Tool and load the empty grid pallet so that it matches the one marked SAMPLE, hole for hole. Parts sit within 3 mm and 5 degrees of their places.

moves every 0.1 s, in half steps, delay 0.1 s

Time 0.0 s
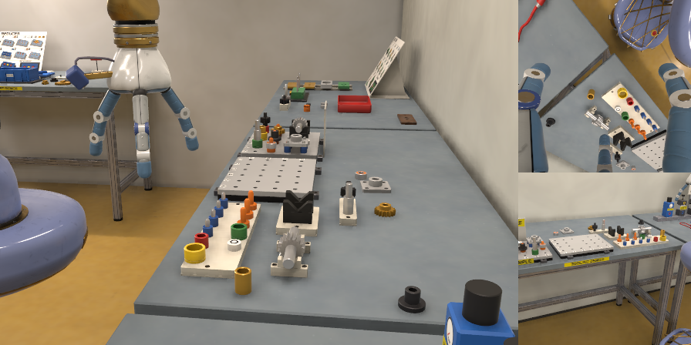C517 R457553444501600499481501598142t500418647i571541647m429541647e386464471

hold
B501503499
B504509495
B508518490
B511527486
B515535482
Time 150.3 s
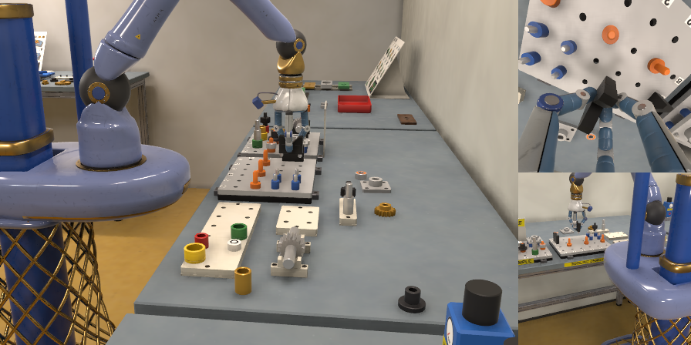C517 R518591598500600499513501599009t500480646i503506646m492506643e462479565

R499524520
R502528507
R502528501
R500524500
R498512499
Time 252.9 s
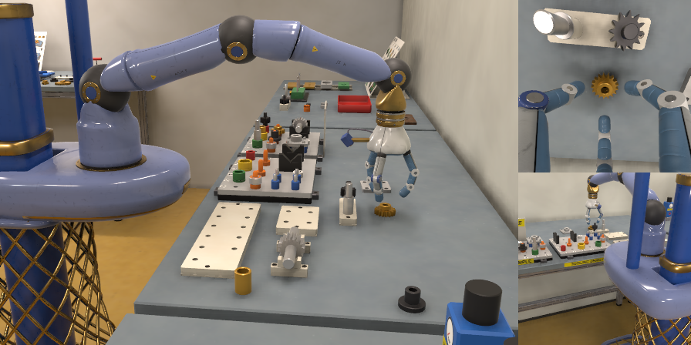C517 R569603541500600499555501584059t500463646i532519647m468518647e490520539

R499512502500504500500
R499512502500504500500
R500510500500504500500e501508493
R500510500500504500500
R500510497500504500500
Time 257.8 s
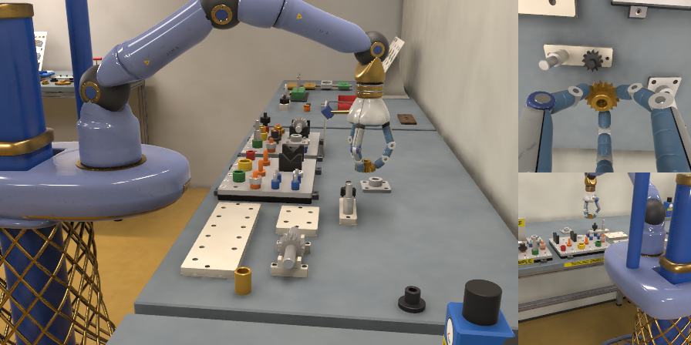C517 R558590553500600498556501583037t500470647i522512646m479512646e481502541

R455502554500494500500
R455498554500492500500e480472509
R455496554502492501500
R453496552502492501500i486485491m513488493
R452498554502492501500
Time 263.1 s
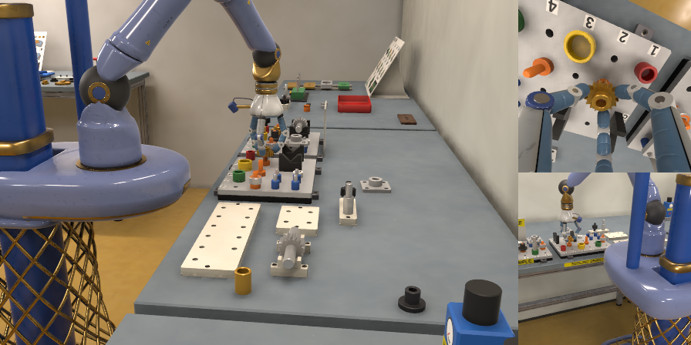C517 R503598616499600496529504595037t500470647i522511646m478511646e466483568

R500506500
R501506498
R500506497
R500506500
R500506500
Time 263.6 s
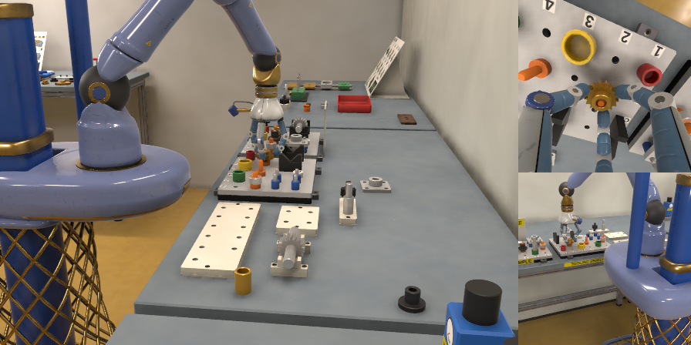C517 R503601615499600496529504596037t500470647i522511646m478511646e468484568

R500508500
R500506500
R500504500
R501504498
R500504497
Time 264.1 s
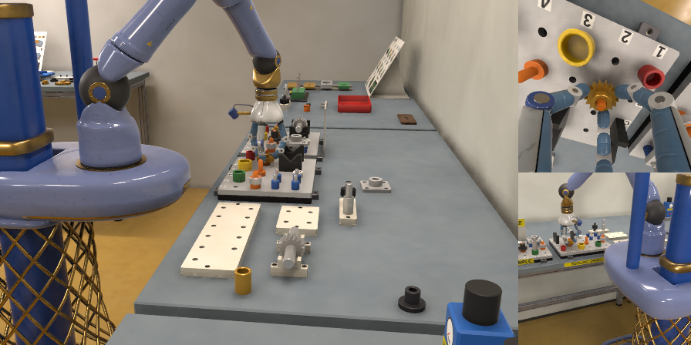C517 R503602616499600496529504596037t500469647i522511646m478511646e468484569

R500498500
hold
R500500500
hold
hold
hold
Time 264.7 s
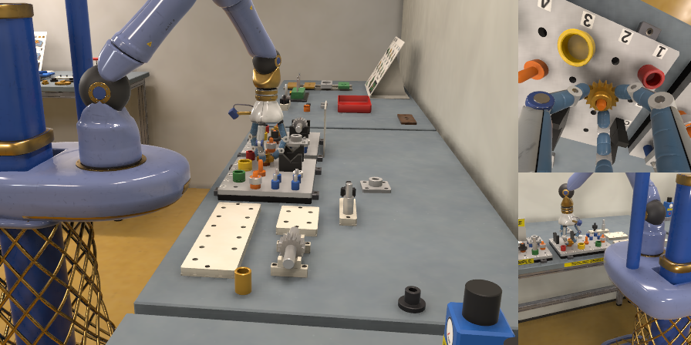C517 R503602616499600496529504596037t500469647i522511646m478511646e468484569

Rt500516494i491491495m507492496
Rt500505498i497496499m502497499
Rt500499500i501500500m499500500
Rt500499500i501500500m499500500
Rt500499500i502500500m498501500
Rt500499500i502501500m498501500
Rt500496500i506503500m494503500
Rt500495500i507504500m493505500
Ri505504500m495504500
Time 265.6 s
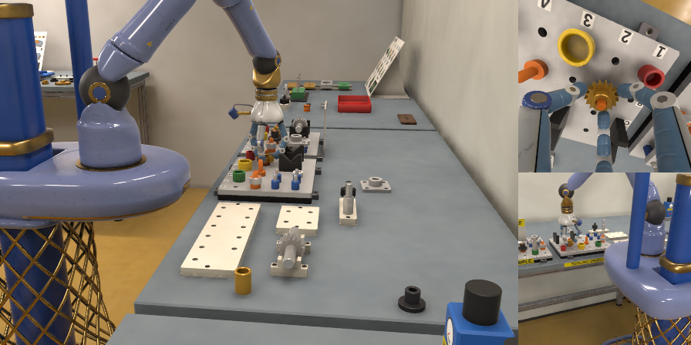C517 R503602616499600496529504596045t500465647i525513646m475513646e468484569

R500500500t500501499
hold
Rt500503500
hold
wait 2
R498492496
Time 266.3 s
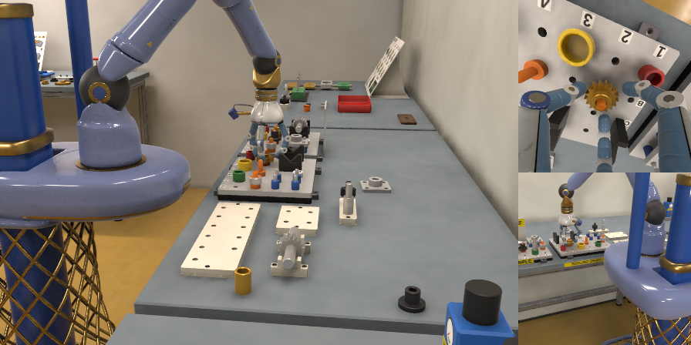C517 R503602616499600496529504596054t500465647i530517646m470517646e468484569

R498484493
R498476493
R497472498
R497466500
R500464500t500503500i498499500m502499500
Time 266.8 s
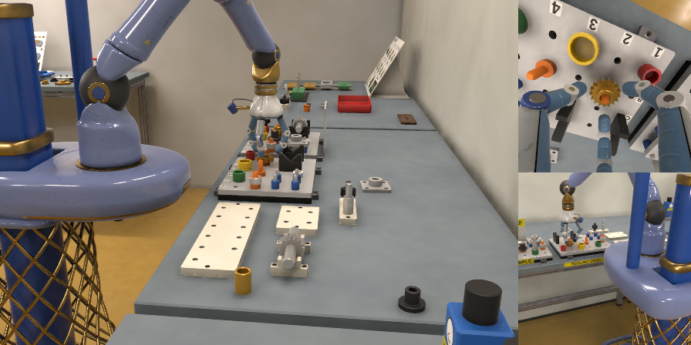C517 R502598615499600496529504596054t500465647i530517646m470517646e465482567

R515468494t500502500
R527478488t500507498i491495498m509495498
R541490481500496500500t500503500i497499500m503499500
R546498478500492500500t500506499i494497499m506497499
R550502479500488500500t500499501i502501501m498501501
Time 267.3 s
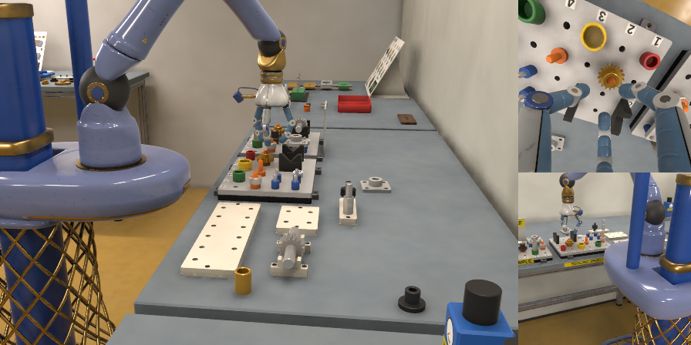C517 R508591612499600496528504596042t500470646i525514645m475514646e464481565

R551504477501484498500
R555502475501482498500
R560500473500482500500
R560498476500482500500
R555500475501482498500
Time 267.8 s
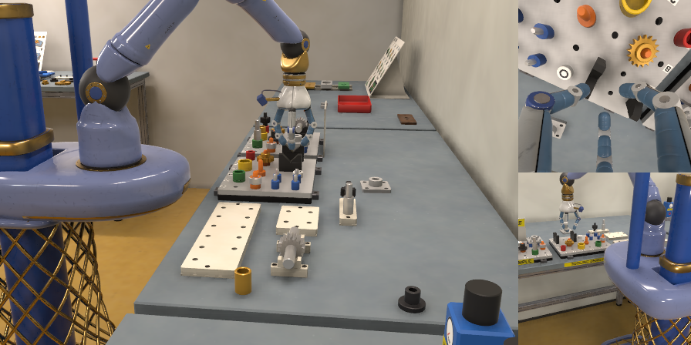C517 R522591606499600496514504599045t500470647i526515646m474515646e471487561

R555500472501482498500
R556500471501482498500
R558500472501482498500
R557500473501480498500
R558502475501480498500
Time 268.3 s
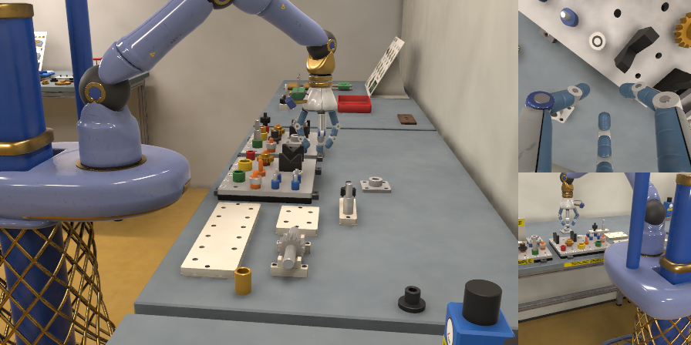C517 R538591598500600498496502600045t500470647i526515646m473515646e479495557

R558502475500482497500
R557500476500482497500
R557498476501482498500
R555498475500484500500
R554500477498484499500
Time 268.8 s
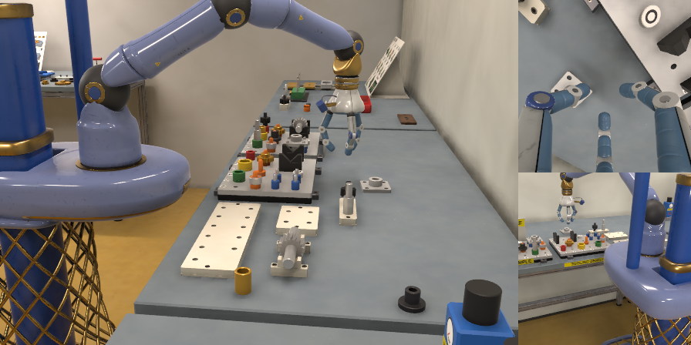C517 R554591591500600499478501598045t500470647i526515646m473515646e486505555

R552500480500484497500
R551502481501484498500
R546504480501486498500
R541510481501486498500
R526520487500486497500
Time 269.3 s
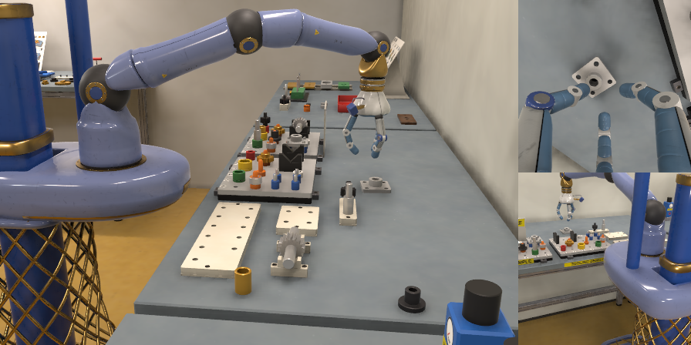C517 R568592585500600499464501593045t500470647i526515646m473515646e493519559

R511532493498490499500
R502532497498494499500
R501528498501496498500
R498524499
R498518499500500500500
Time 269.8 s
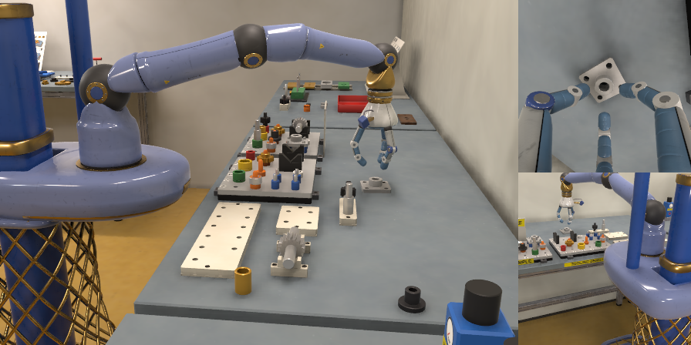C517 R571599583501600499456501590045t500470647i526515646m473515646e495525560

R500510500
R500502500
hold
hold
hold
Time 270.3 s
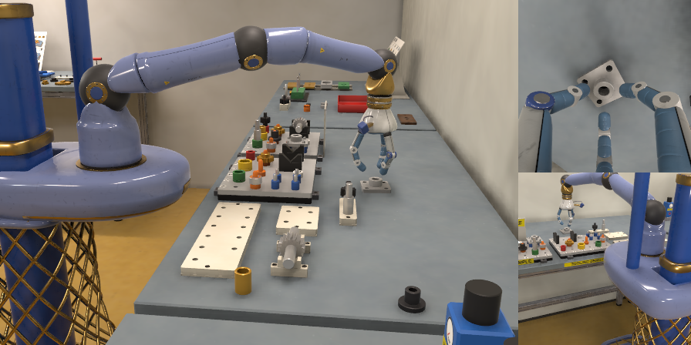C517 R571602583501600499456501590045t500470647i526515646m473515646e495526560

R500502500
R500506500
R502510501
R502510501
R502510501
R502512501
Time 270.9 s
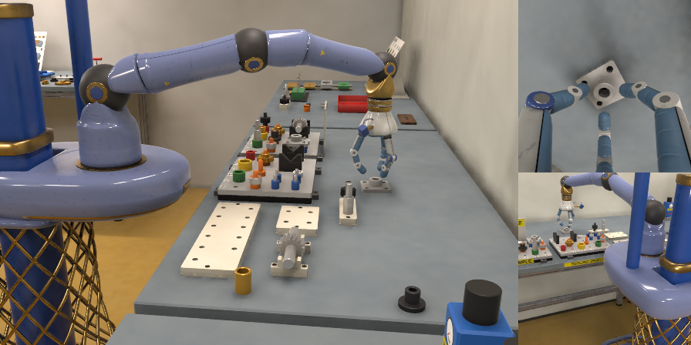C517 R571604583501600499456501590045t500470647i526515646m473515646e495527560

R502514501
R501512498
R501510498
R500510500
R500510500
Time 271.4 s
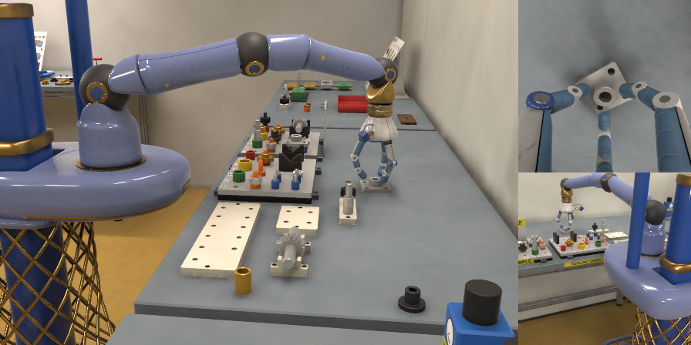C517 R572607583501600499456501590045t500470647i526515646m473515646e496530561

R501510498
R501510498
R500510500
R499508502
hold
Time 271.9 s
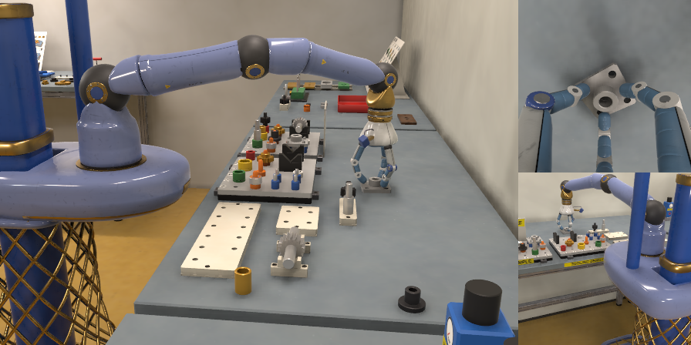C517 R572610583501600499456501590045t500470647i526515646m473515646e496531561

hold
R500500500
hold
Rt500503500i498499500m502499500
Rt500505500i496498500m504498500
Rt500505500m504498500
Rt500505500i496498500m504498500
Rt500505500i496498500m504498500
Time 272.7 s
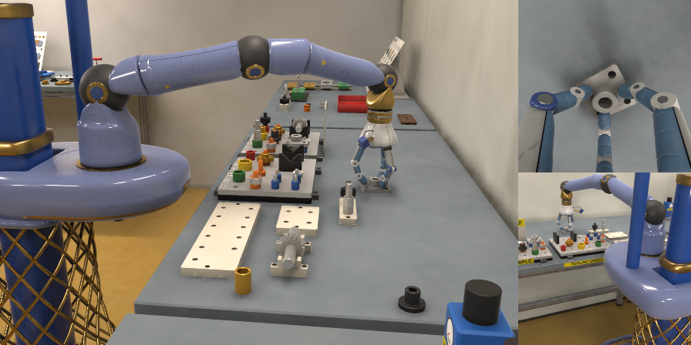C517 R572610583501600499456501590038t500474647i524514646m476513646e496531561

Rt500505500m504498500
Rt500502500i496498500m504498500
Rt500504498i495497498m505497498
Rt500512494i485491492m515491492
Rt500520490i477486486m524486485
Rt500521489i475485484m526485484
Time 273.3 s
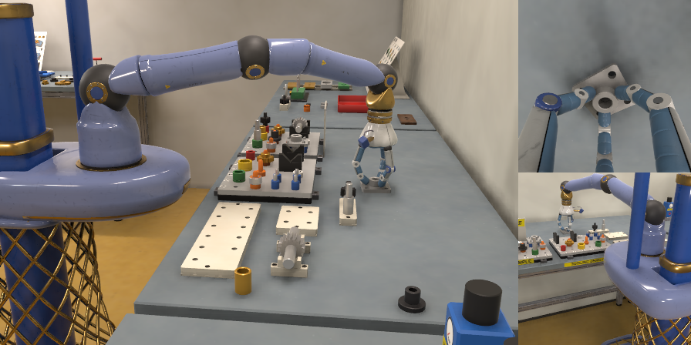C517 R572610583501600499456501590029t500479646i520511646m480511646e496531561

Ri475486485m525486485
Rt500520490
hold
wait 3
R500496500
hold
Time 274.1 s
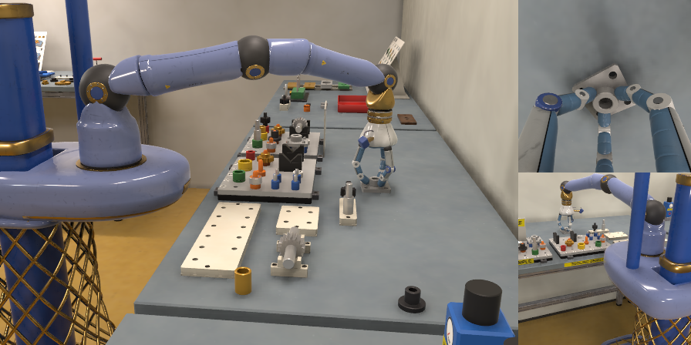C517 R572610583501600499456501590028t500480646i519512646m481511646e496531561

hold
hold
R498492499
R498482499
R500476500
R502470501
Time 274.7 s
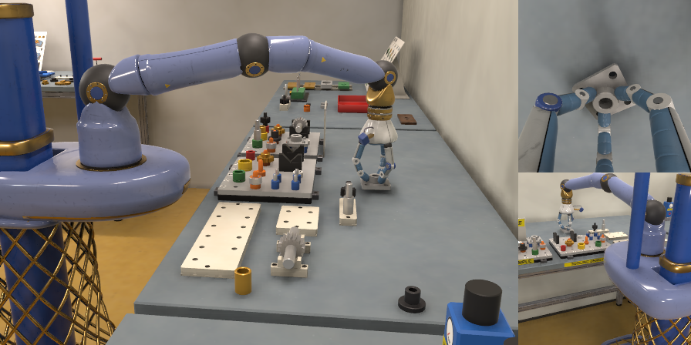C517 R572608583501600499456501590028t500480646i519512646m481511646e496530560

R500464500
R497460500
R499458502i475485485m526487485
R499456502
R494454501e495480493
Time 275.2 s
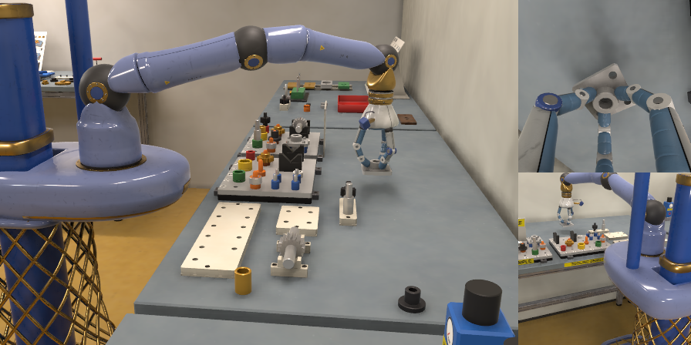C517 R572598584501600499456501590028t500480646i520511646m481511646e495526561

R487456500500502500500e491470485
R472468493e482452468
R456482488
R444492484
R438496484502502501500
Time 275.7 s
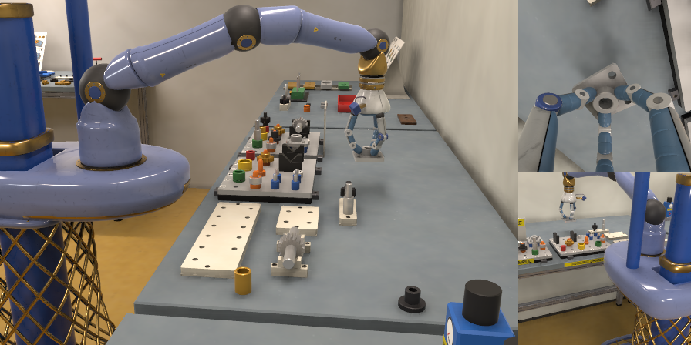C517 R564590582502600499457501590028t500480646i520511646m481511646e491515555

R438498484
R438496484
R438496484499502502500
R438496484
R438498484
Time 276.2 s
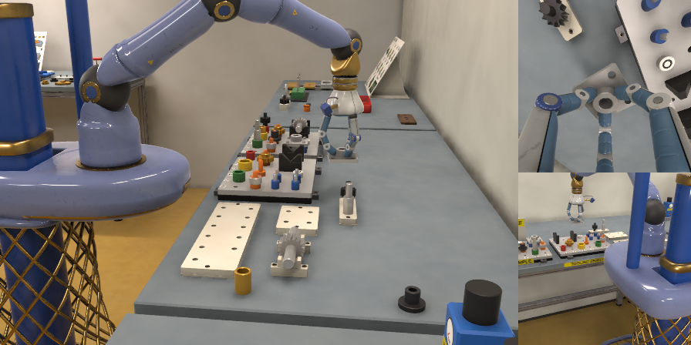C517 R548590578502600499459502591028t500480646i520511646m481512646e481500545

R441498484502502501500
R444498487t500519491i474487485m525485485
R444498487
R447498486
R451498484500502503500
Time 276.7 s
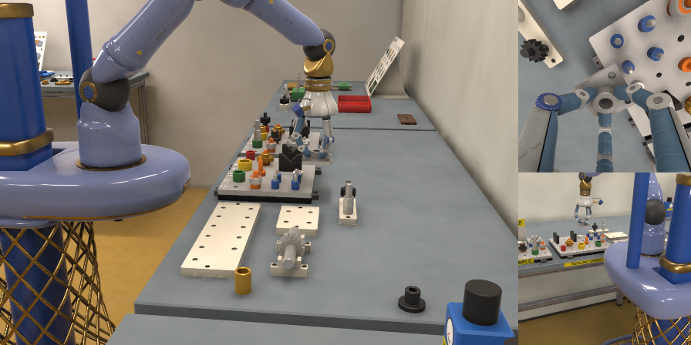C517 R532590574502600500460501591028t500480646i520511646m481511646e470489540

R453498486
R453498488
R457498489
R463498491
R468500492
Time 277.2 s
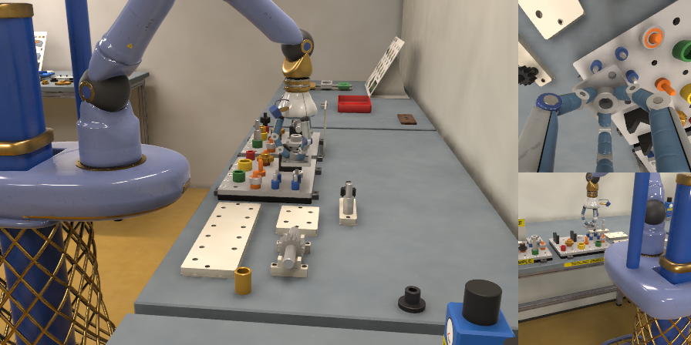C517 R520589570501600500460501592028t500480646i520511646m481511646e461482539

R472504496
R482508496
R492510497
R497508498i474488485
hold
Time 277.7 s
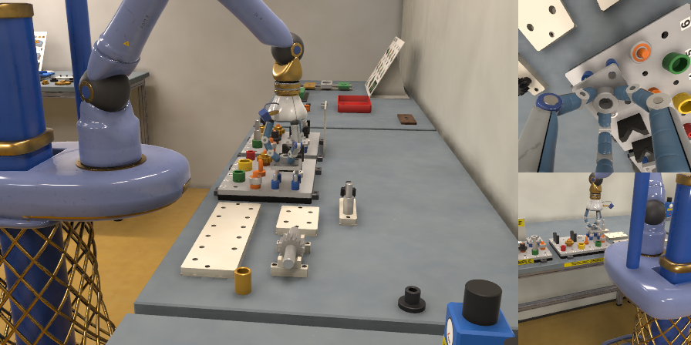C517 R515591569501600500460501592028t500480646i520511646m481511646e458480538

hold
hold
R500502500500502500500
R500504500
R502504501
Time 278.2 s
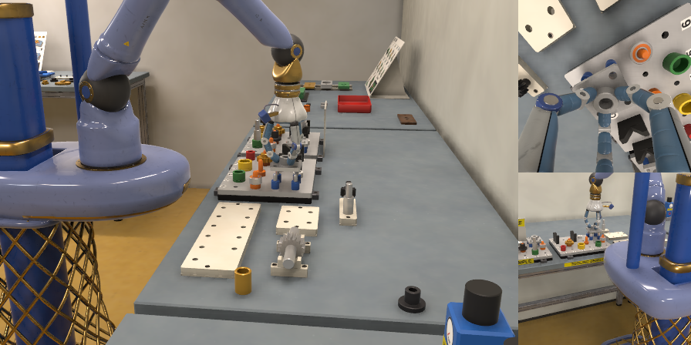C517 R515592569501600500461501592028t500480646i519512646m481511646e458480538

R502504501
R500504503500502500500
R500504503
R500504503
R500502500501502498500
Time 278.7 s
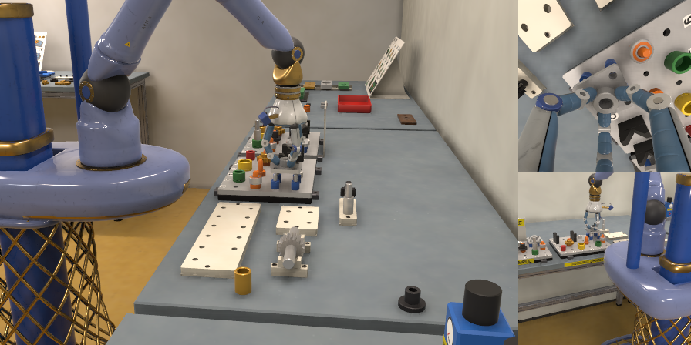C517 R515593570501600500462501593028t500480646i519512646m481511646e459481539

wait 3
R500500500
hold
R500502500
R498504499
R498506499
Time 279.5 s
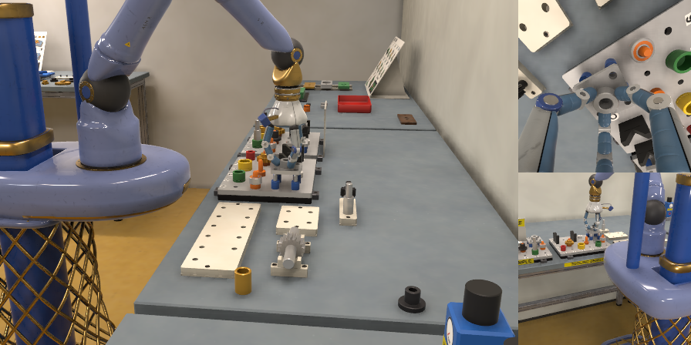C517 R515594570501600500463500593028t500480646i519512646m481511646e459481539

R497508500
R499508502
R500508503
R502508501
R500508500
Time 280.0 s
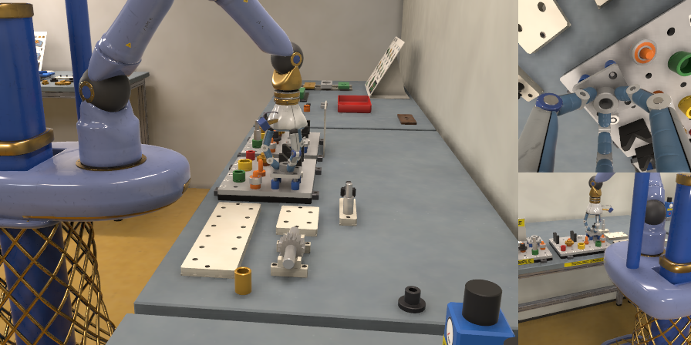C517 R515596570501600500463500593028t500480646i519512646m481511646e461482539

R500508500
R499508502
R498508499t500518491m526486484
R498506499
R500506500e505508494
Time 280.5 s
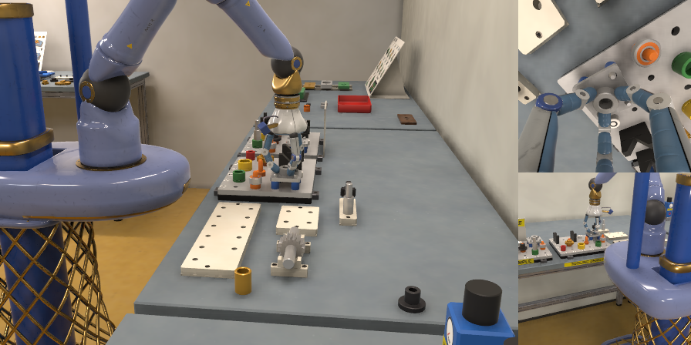C517 R515599570501600500463500593027t500480646i519512645m481511646e462483538

R500500500
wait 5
Rt500517492i475488486m525487485
Rt500508496i487494494m513494494
Rt500499500i500500501m500500501
Ri501500500m499500500
Rt500499500i501501500m499501500
Rt500499499i501501499m499501499
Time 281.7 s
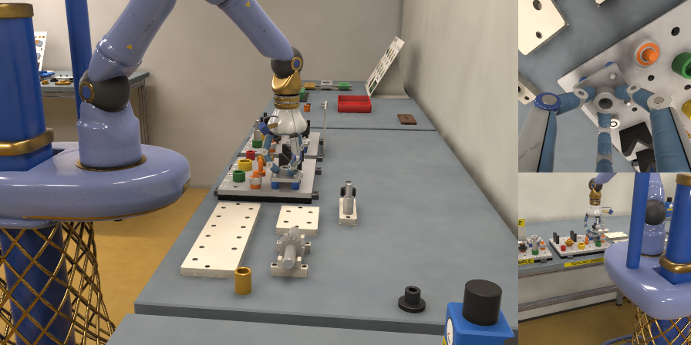C517 R515599570501600500463500593032t500477646i521512646m479512646e462483538

Rt500499500
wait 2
R500494500
R501490498
R500486497
R498484499
R500482500
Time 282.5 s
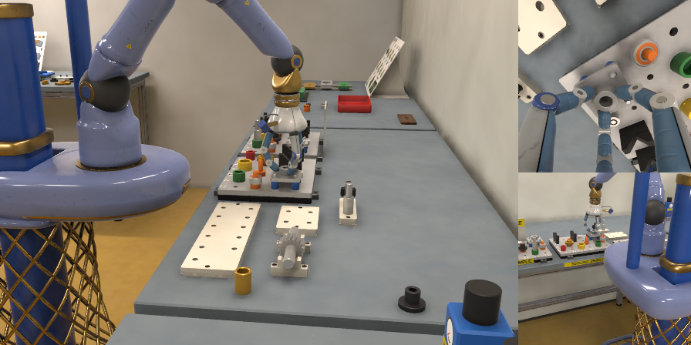C517 R515597570501600500463500593034t500477646i522513645m478513646e461482538

R500482500t500496500i502501501m497502501
R500480497t500490500i508504501m492505501
R499480492t500485501i512507501m488507501
R498486483
R499490476
